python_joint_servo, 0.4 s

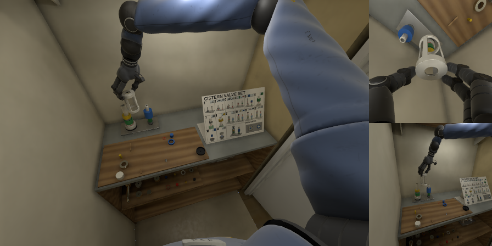R joints 109 17 -99 96 -62 6 38, 827 153 1141, 24 34 -91, -71 70 7, 58, tips 0 -41 176, 15 43 178, -15 36 177. Torso joints 721. Camera 138 -20 1540, 70 -14 -70, -19 -98 0
arm.servo_j([1.895, 0.303, -1.730, 1.679, -1.088, 0.101, 0.667])
arm.gripper.move(0.058)
arm.move_thumb(0.000, -0.041, 0.176)
arm.move_index(0.015, 0.043, 0.178)
arm.move_middle(-0.015, 0.036, 0.177)
torso.move(0.721)

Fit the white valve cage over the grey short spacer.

arm.servo_j([1.899, 0.191, -1.739, 1.483, -1.067, 0.181, 0.541])
arm.gripper.move(0.043)
arm.move_thumb(0.000, -0.027, 0.174)
arm.move_index(0.015, 0.028, 0.176)
arm.move_middle(-0.015, 0.030, 0.176)
